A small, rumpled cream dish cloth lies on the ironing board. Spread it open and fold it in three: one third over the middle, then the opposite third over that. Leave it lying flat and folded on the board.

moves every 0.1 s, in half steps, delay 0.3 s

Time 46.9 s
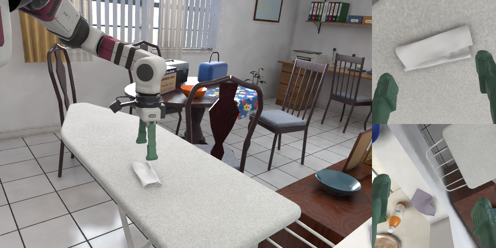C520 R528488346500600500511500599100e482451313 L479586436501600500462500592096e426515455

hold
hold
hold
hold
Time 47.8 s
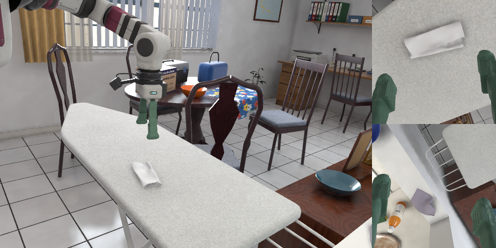C520 R528488347500600500511500599100e482451313 L479574436500600500462500592100e430495460

L492588501501500498480
L494584501
L497574500
L498558499
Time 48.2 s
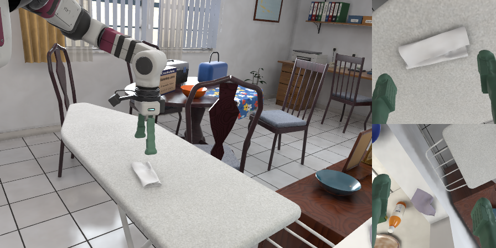C520 R528488346500600500511500599100e482451313 L478587436500600499462500592100e425512456

L500540497
L501520498500502500500
L502506501500504500500
L505502504500508500500
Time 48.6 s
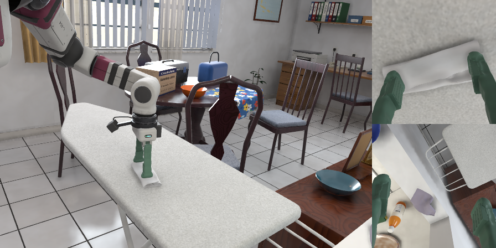C520 R528488346500600500511500599100e482451313 L477604437500600500462500592080e422528448

L508502503500510500500
L508502503502510501500
L508502503502510501500
L506502502
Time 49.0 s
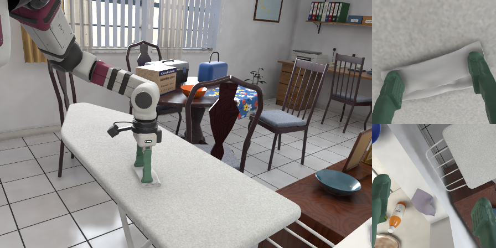C520 R528487346500600500511500599100e482451313 L478606436500600499465501594080e423530447

hold
hold
L502480501
L502456501501500498503
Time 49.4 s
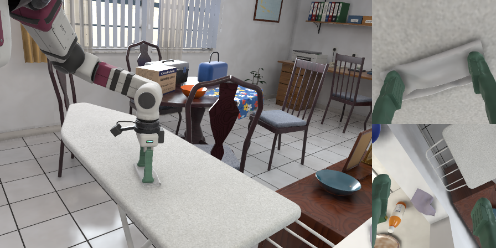C520 R528488346500600500511500599100e482451313 L479606437499600500471500596080e424530447

L499436502
L498426499500500500511
L498420499
L500418500499500502513
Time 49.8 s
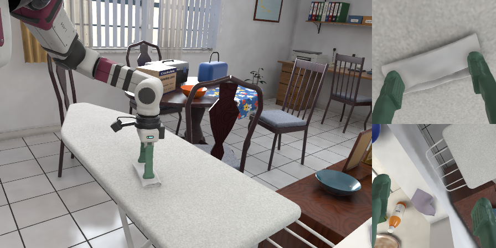C520 R528488346500600500511500599100e482451313 L479602437500600500471500596080e424527449

L500418500
L500424500
L500454497
L500486497
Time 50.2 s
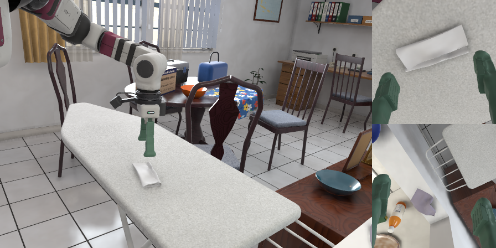C520 R528488346500600500511500599100e482451313 L479584437500600501471499596095e427510457

hold
hold
hold
hold
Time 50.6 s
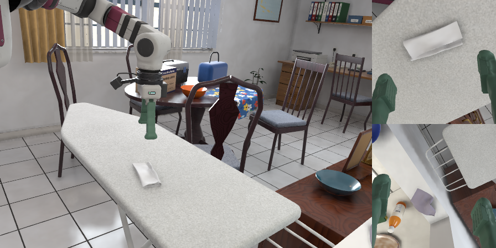C520 R528488346500600500511500599100e482451313 L479574437500600500471500596100e430495460

hold
hold
hold
hold
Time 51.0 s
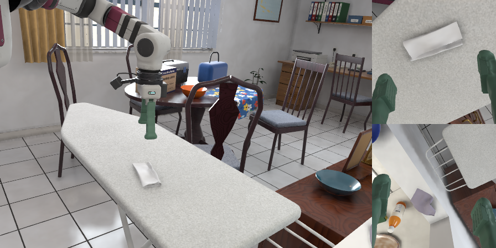C520 R528488347500600500511500599100e482451313 L479574437500600500471500596100e430495460

hold
hold
hold
hold
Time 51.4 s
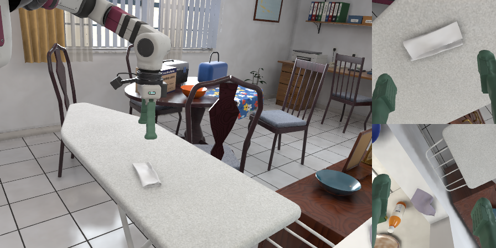C520 R528488346500600500511500599100e482451313 L479574437500600500471500596100e430495460

hold
hold
hold
hold
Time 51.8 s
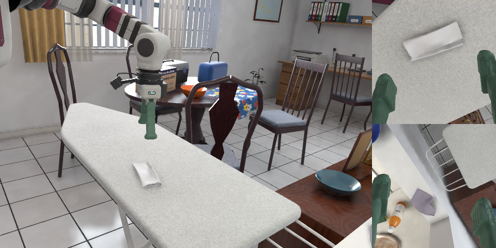C520 R528488346500600500511500599100e482451313 L479574437500600500471500596100e430495460

done
